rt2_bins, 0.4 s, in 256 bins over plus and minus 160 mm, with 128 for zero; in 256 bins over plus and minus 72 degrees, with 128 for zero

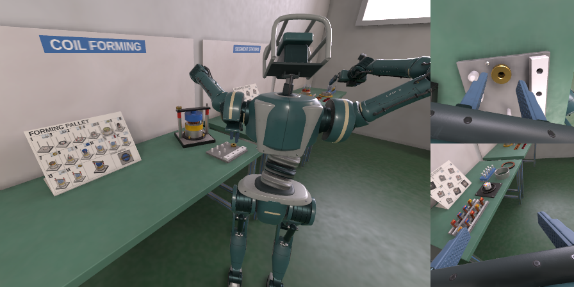R 403 -321 444, 89 0 -47, 1 -100 0, 110. L 356 238 67, 1 -1 -100, -74 -67 0, 48. Base. Camera -817 103 599, 88 20 -43, 23 -97 2

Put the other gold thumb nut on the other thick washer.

0 128 128 128 128 128 128 0 128 129 116 128 128 128 144 128 128 128
